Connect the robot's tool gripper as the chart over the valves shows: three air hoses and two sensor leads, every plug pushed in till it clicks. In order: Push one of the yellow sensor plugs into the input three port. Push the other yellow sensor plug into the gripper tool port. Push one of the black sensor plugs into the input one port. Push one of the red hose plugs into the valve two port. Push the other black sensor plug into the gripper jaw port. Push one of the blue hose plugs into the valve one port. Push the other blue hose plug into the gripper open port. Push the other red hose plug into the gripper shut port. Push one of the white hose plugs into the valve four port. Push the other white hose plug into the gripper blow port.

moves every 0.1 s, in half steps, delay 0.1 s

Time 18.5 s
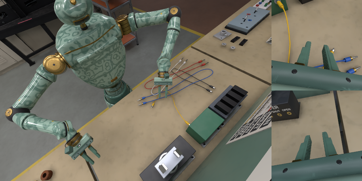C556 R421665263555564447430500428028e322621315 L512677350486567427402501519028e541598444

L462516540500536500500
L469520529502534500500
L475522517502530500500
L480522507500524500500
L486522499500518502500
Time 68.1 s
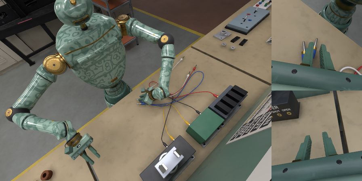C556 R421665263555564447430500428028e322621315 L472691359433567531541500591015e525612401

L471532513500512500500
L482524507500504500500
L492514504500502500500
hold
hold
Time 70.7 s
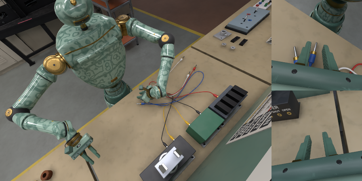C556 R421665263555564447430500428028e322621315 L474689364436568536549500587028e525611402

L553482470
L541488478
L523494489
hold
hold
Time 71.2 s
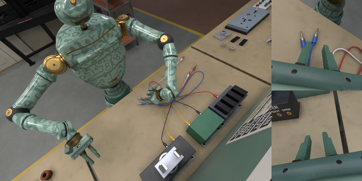C556 R421665263555564447430500428028e322621315 L486684357436568536549500587028e524611400

hold
hold
L494506504500492500504
L486512507500484500500
L482516509500478500500
L478520509498476500500
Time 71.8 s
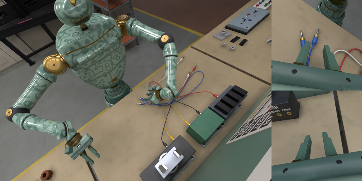C556 R421665263555564447430500428028e322621315 L485686358434568533544500590032e525612402

L473526511498474500500
L471528513500472500500
L473530511500476500500
L476532509500482500500
L482528505500490500500
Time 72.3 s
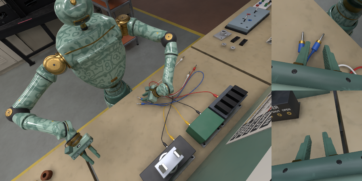C556 R421665263555564447430500428028e322621315 L478693360428568516522500598032e530617411

L488522503
L494512502
hold
hold
L498500500498500500468
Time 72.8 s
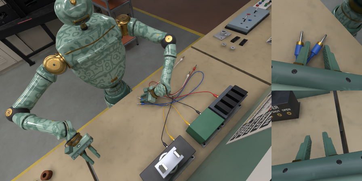C556 R421665263555564447430500428028e322621315 L475698361428568513518500598032e530620412

hold
L500500502
L500500502
hold
hold
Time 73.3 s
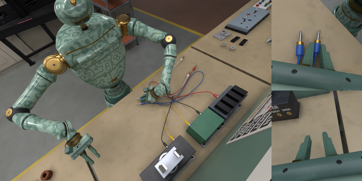C556 R421665263555564447430500428028e322621315 L475698361428568513518500598014e530620413

L500478500500494500500
L500454498500486500500
L506436498500478500500
L516432499500472500500e528454547
L532442499500468500500
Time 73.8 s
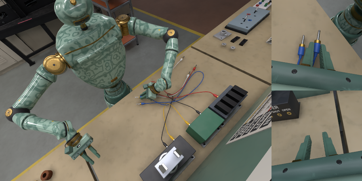C556 R421665263555564447430500428028e322621315 L476688361427568504505500600014e534615418

L546460502502464502500
L556478503500462502500
L564490505500464500500
L568496505500464500500
L570500503500464500500
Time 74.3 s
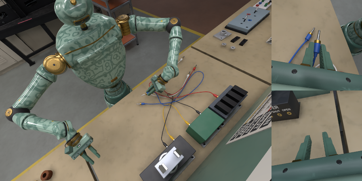C556 R421665263555564447430500428028e322621315 L491680361430568479472500596014e540609434

L570502505500464500500
L572500505500464500500
L572500505500462500500e502494548
L572502505500462500500e500494544
L572500505498464498500e500496540
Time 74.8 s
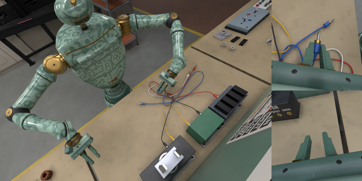C556 R421665263555564447430500428028e322621315 L510680362441568456440499580014e542608449

L572500507500464498500
L572500507500464500500
L574500507500462500500
L574500507500462500500
L574500507500464498500
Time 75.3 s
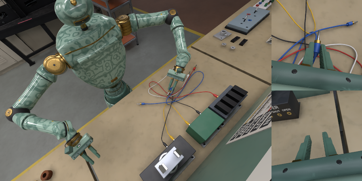C556 R421665263555564447430500428028e322621315 L528681363457568440419499558014e541608459

L574500507500464498500
L574500509498462500500
L574500509498462500500
L576500510500464498500
L576500510500464498500
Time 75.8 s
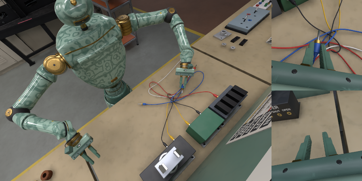C556 R421665263555564447430500428028e322621314 L550681365482568428403500523014e540608465

L576502512500462500500e500488500
L575502514500462500500e502484492
L576500512500462498500
L574500511500462498500
L574500511500464500500
